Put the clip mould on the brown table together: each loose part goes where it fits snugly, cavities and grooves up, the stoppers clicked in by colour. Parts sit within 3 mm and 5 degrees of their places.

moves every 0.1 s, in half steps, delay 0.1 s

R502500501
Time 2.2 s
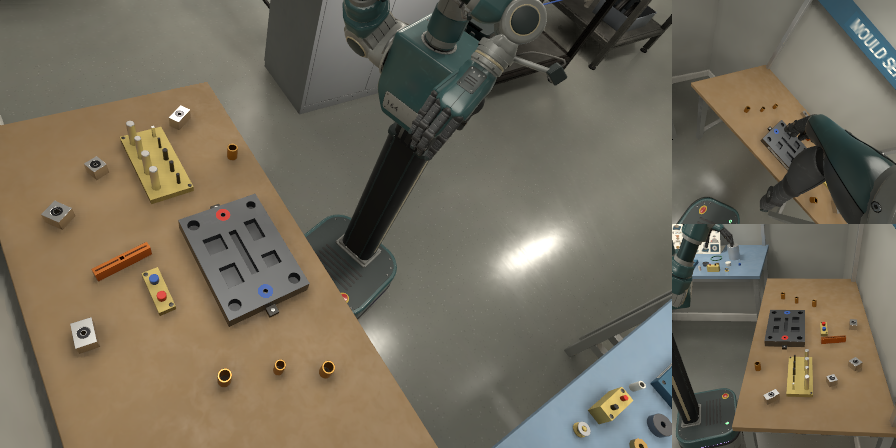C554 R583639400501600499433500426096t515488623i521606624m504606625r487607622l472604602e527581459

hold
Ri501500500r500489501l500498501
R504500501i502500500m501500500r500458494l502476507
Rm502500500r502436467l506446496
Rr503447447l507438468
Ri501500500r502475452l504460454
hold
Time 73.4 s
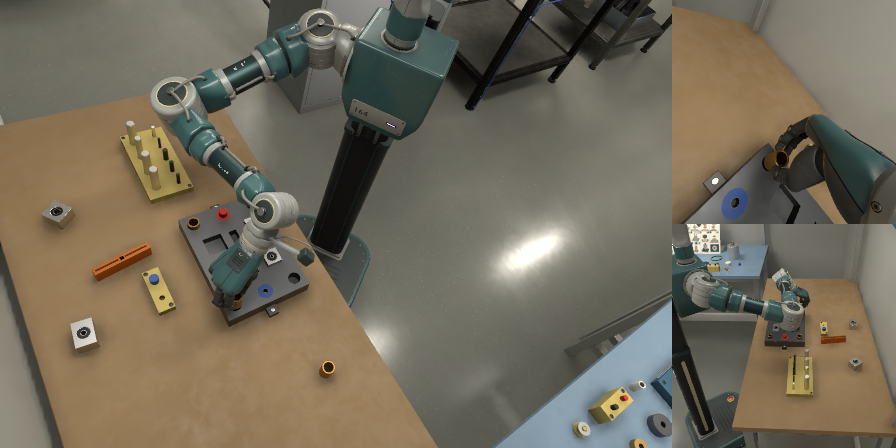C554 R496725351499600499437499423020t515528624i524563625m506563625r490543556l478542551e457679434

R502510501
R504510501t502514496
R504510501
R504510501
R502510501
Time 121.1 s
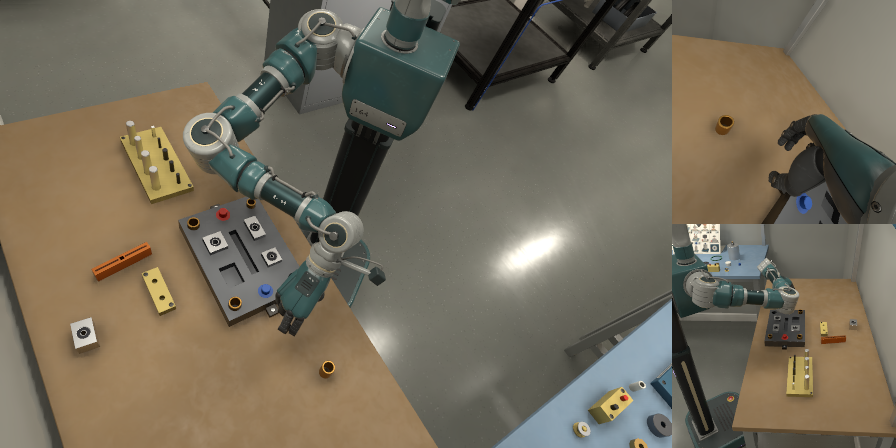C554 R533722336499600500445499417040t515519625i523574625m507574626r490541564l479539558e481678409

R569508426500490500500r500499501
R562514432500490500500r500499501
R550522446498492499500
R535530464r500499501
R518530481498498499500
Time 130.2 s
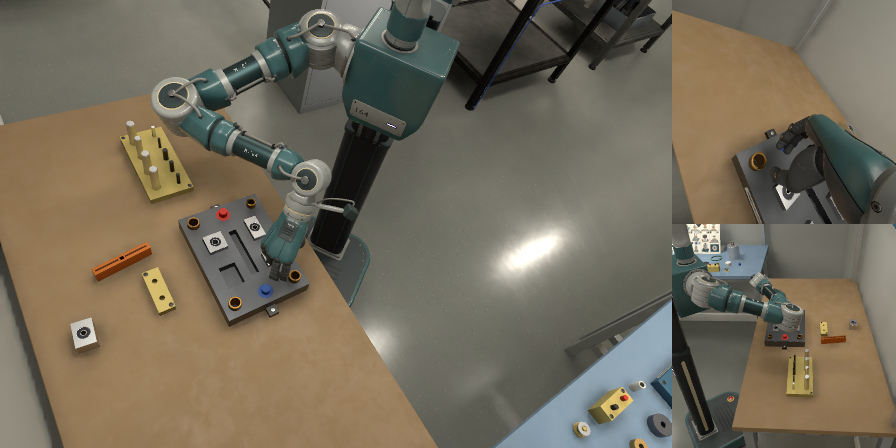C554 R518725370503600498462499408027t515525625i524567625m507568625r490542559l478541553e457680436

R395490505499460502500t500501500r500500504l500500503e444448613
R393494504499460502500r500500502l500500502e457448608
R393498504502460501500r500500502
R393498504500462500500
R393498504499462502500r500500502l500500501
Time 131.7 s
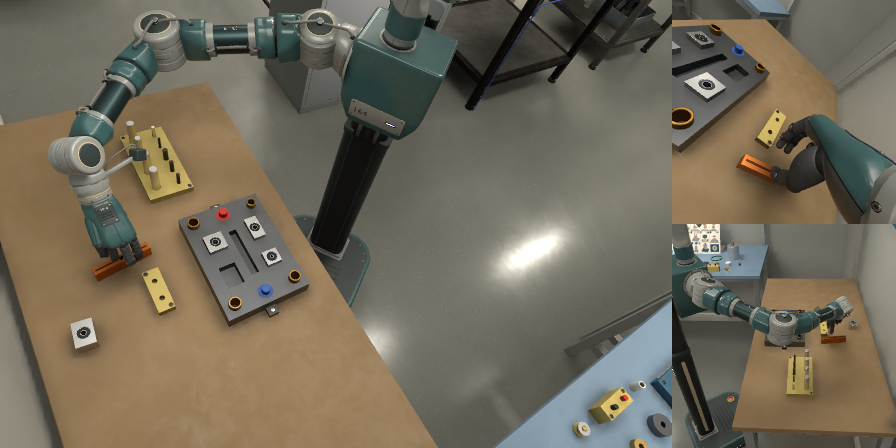C554 R435727373501600500560499420027t516526625i524568625m506568625r490541566l479539560e443666468

R490524503
R501514503
hold
hold
hold
hold
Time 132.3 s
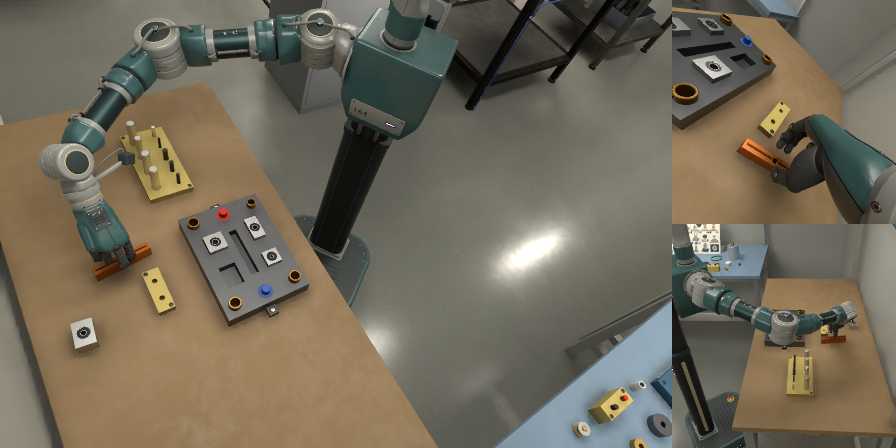C554 R432731374500600500563500423027t516526625i524568625m506568625r490541566l479539560e444668465

R502506501
R503516499
R503524499
R502526501t499503500i500497500m500497500
R501520503t499506500i500495500m500495500
R502510501500500500500i500495500m500495500
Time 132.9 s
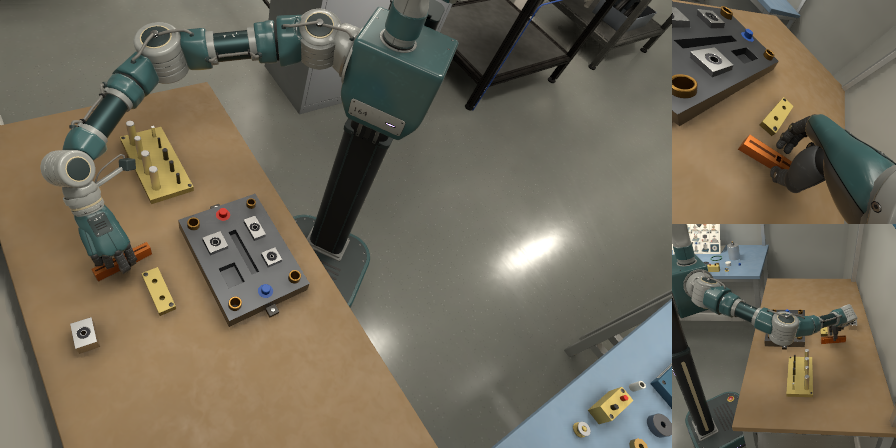C554 R432736373500600500564500423026t515526625i524567625m506568625r490541566l479539560e444670464

Rt500505500i500495500m500495500
R504498501t500505500i500495500m500495500
Rt500500499i500495500m500495500
Rt501507498i499497499m500497499
Rt502518494i498492497m499492496r500500498l500500498
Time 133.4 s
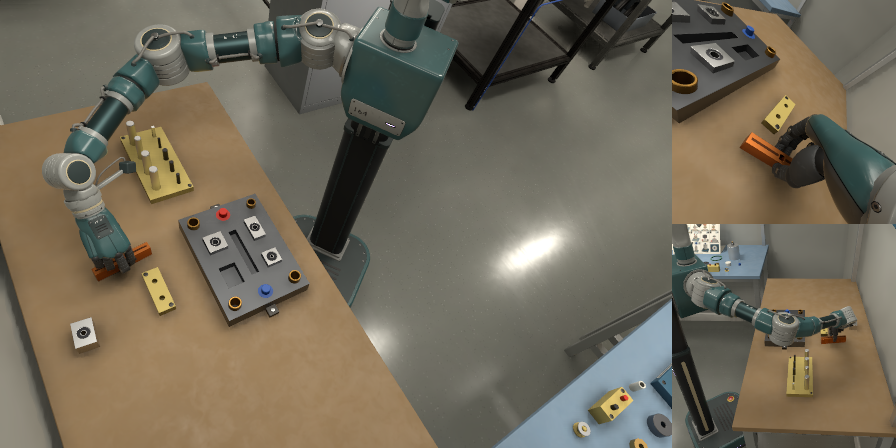C554 R432738373500600500564500423015t515531625i524561626m507561626r490541566l479539560e445671463

Rt504530488i498488495m499488493r500500497
Rt504532486i498486494m499487493l501500497
Ri498485494m499486493r500500497
Rt504530487r500500497l501501497
hold
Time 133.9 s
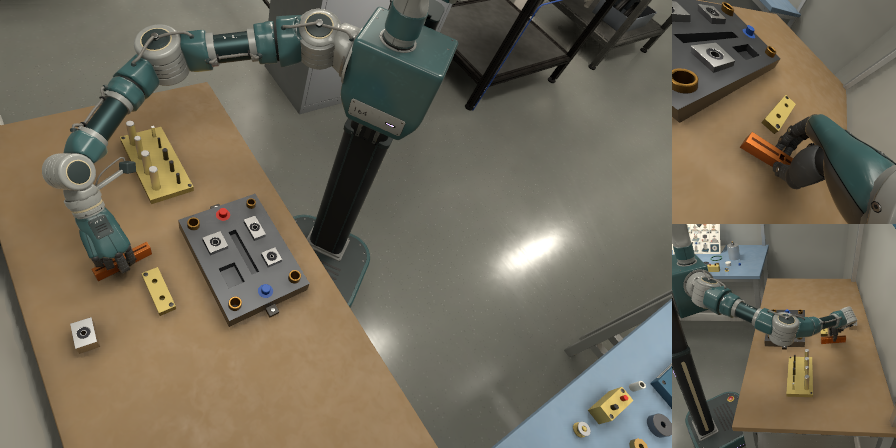C554 R432738374500600500564500423012t515533624i524560625m506561625r490541563l479539556e445671463

Rr500500497l500500498
R504496501l500500498
Rr499500497l500500498
hold
Rr500501498l500501498
hold
R504488501500502500500
R506472500500506500500r499501499l500501499
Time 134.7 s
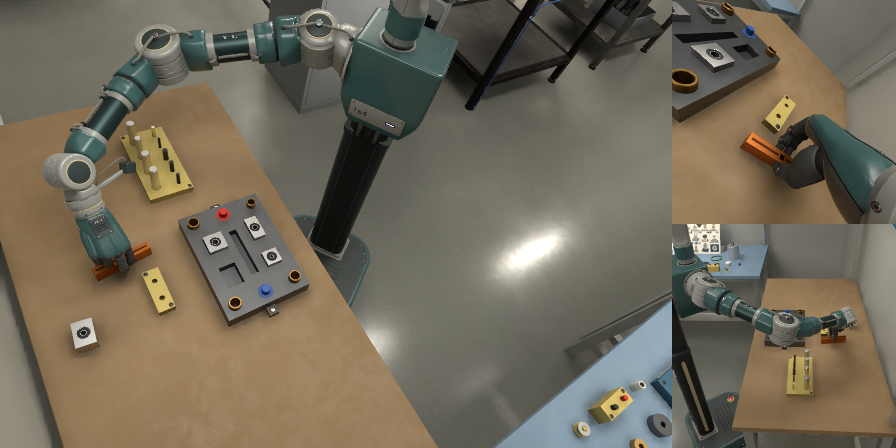C554 R432738374500600500563500423012t515533624i524560625m506561625r490541557l479541552e445671464

R510456502500516500500
R520446503500528500500
R531446508500536500500r500501499
R542452507498538499500
R550462508500538500500e495472541
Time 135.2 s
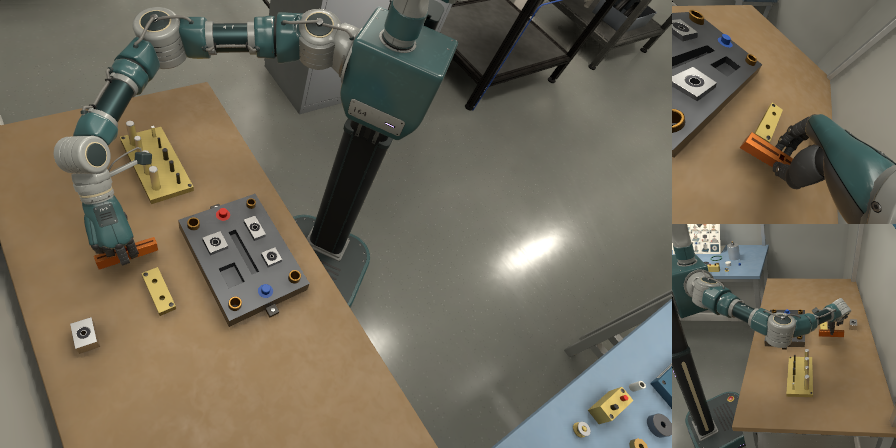C554 R436727374500600500545500411012t515533624i524560625m506561625r490542556l478542551e443666471

R552472509500538500500e497476535
R554476510500538500500e499480532
R556482511501538498500
R558484509501538498500
R558488511500538500500
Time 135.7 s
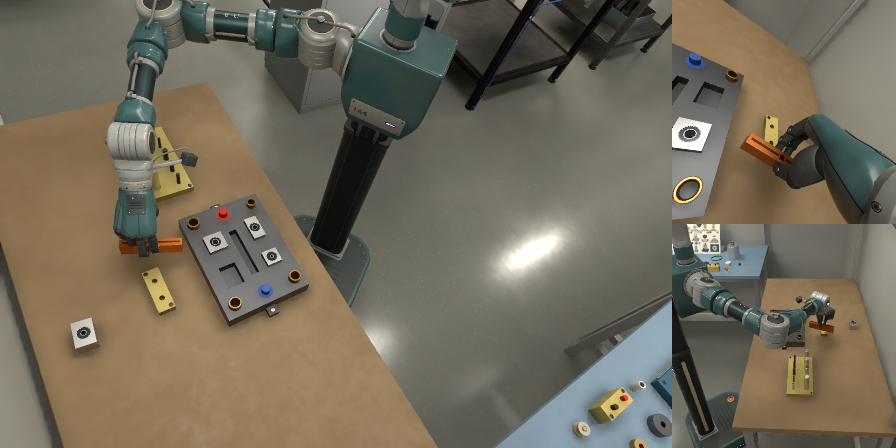C554 R450722376500600500512500401012t515533624i524560625m506561625r490543556l478542551e442660481

R558490511500540500500
R558492509500540500500
R558494509500538500500
R558496509500538500500
R557496509501540498500
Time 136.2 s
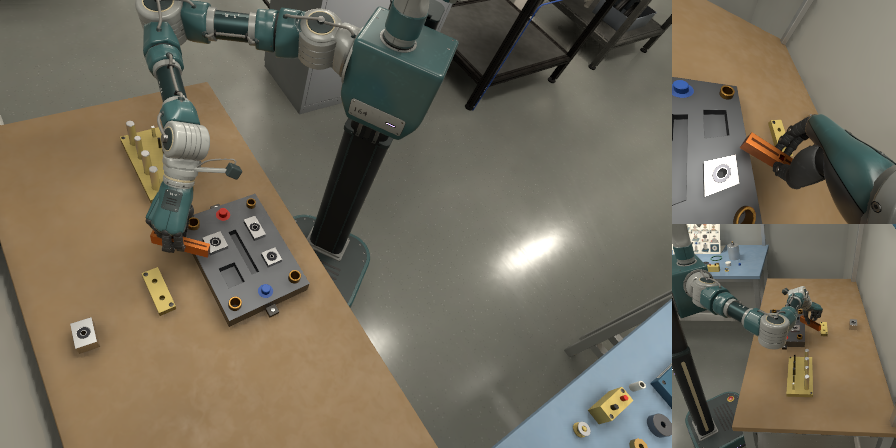C554 R464721379500600500478499403012t515533624i524560625m506561625r490543556l478542551e442661481

R557494509500540500500
R556496511500538500500
R558498511500538500500e505514448
R558498511500538500500e508516441
R557496509500538500500e510516435
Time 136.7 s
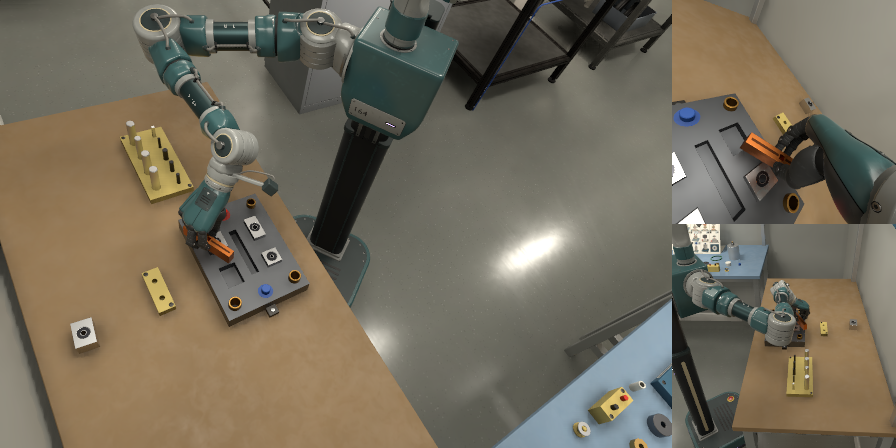C554 R479721381500600499445499416012t515533624i524560625m506561625r490543556l478542551e443665471

R557500509502538501500
R557502509502538501500
R556506511502538501500
R554508510502538501500
R542514507502528501500
